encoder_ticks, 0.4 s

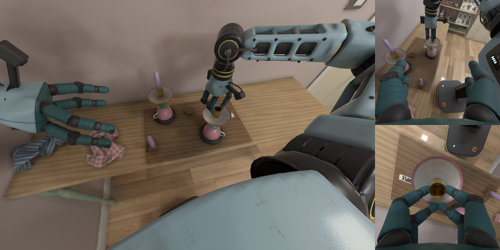R joints -39 108 43 127 -77 83 130, 377 -283 186, 0 0 -100, -14 99 0, 24, tips 19 -20 130, 19 20 131, -19 8 127, -19 -6 127. L joints 53 41 -26 124 -70 84 -103, 356 39 349, -10 -82 -56, -99 3 13, 112, tips 19 66 131, 19 -66 131, -19 -66 131, -19 66 131. Torso joints 680. Camera 116 -33 569, 50 -26 -83, -46 -89 0
1606,3281,2532,3491,1171,2994,3525,24,19,-20,130,19,20,131,-19,8,127,-19,-6,127,2651,2510,1753,3461,1251,3004,881,112,19,66,131,19,-66,131,-19,-66,131,-19,66,131,680

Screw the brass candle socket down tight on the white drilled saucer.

1622,3265,2514,3486,1166,3003,3813,25,19,-22,131,19,22,131,-19,10,127,-19,-8,127,2650,2510,1752,3460,1251,3004,880,112,19,66,131,19,-66,131,-19,-66,131,-19,66,131,681
